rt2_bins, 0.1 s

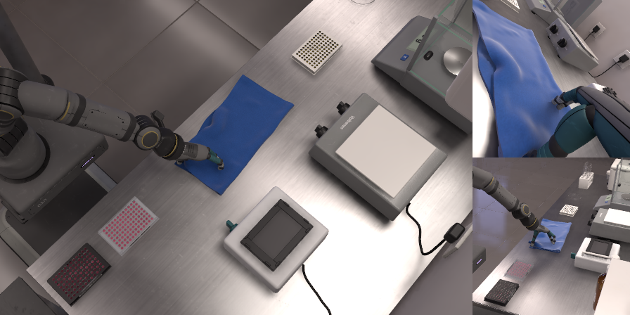R 417 293 919, 4 3 -100, 79 61 5, 81, tips 12 -13 102, 18 91 104, 3 92 104. Camera 862 -77 2295, -26 30 -92, 74 67 1

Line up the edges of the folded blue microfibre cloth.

0 128 128 128 128 128 128 0 128 128 128 128 128 128 128 128 128
